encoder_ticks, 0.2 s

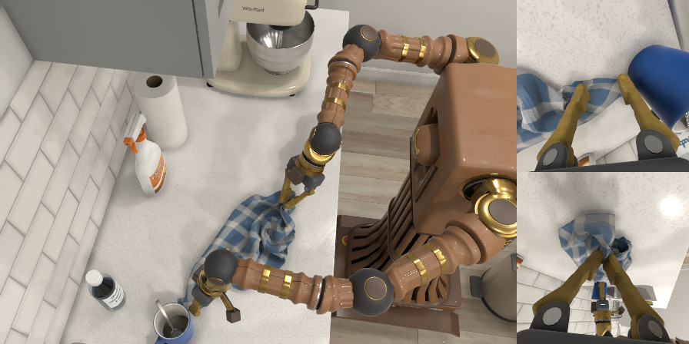R joints 105 -5 82 79 88 62 -139, 484 181 80, 32 35 -88, -73 68 0, 3. L joints 89 41 99 48 -103 -81 -25, 651 445 28, 25 9 -97, 50 84 20, 48. Torso joints 354. Camera 487 723 1118, 7 -51 -86, -99 -14 0
3247,1991,2984,2948,3047,2751,464,3,3063,2516,3173,2589,879,1124,1762,48,354

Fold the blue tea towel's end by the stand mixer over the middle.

3246,1991,2983,2949,3046,2750,465,6,3059,2537,3189,2614,900,1140,1774,48,354
